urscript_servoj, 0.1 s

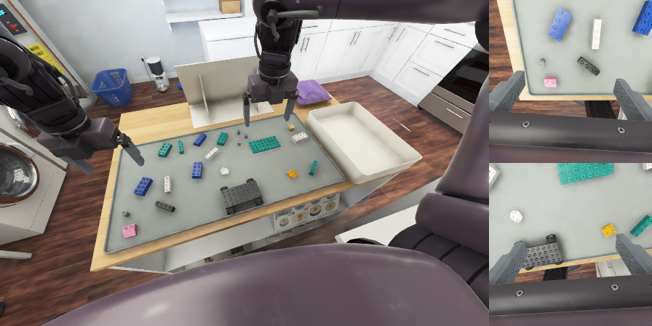R joints 133 31 -117 97 -84 36 149, 486 -160 230, 0 0 -100, 0 -100 0, 110. L joints 144 50 -127 115 -84 32 146, 424 253 208, 0 0 -100, 0 -100 0, 110. Torso joints 688. Base. Head -12 54. Camera 127 -14 539, 57 -12 -81, -21 -98 0
servoj([2.3285, 0.5406, -2.0430, 1.6957, -1.4603, 0.6200, 2.6055]) # right
rq_move(0) # right
servoj([2.5113, 0.8778, -2.2129, 2.0091, -1.4657, 0.5570, 2.5433]) # left
rq_move(0) # left
set_torso([0.688])
set_base([0.000, 0.000, 0.0000])
set_head([-0.2115, 0.9420])

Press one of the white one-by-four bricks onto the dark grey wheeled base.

servoj([2.3250, 0.5400, -2.0475, 1.6882, -1.4588, 0.6198, 2.5981]) # right
servoj([2.5054, 0.8687, -2.2123, 2.0017, -1.4622, 0.5578, 2.5446]) # left
set_base([0.008, -0.008, 0.0023])
